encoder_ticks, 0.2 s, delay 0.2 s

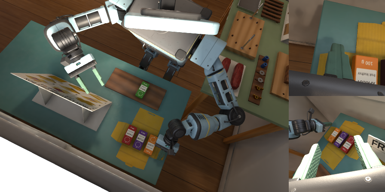R joints 111 38 -46 105 -84 70 16, 539 -69 363, 30 80 -52, 82 -49 -28, 58. L joints 77 59 -53 115 -144 73 57, 585 330 52, 65 7 -76, 10 -99 0, 0. Torso joints 354. Base. Camera 730 220 1069, -36 -13 -93, -54 84 9
3307,2477,1530,3245,1094,2850,2226,58,2923,2718,1444,3360,413,2880,2697,0,354,0,0,2048

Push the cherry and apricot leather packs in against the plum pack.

3368,2381,1352,3335,773,2920,2618,27,2907,2722,1443,3391,392,2896,2731,0,354,0,0,2048
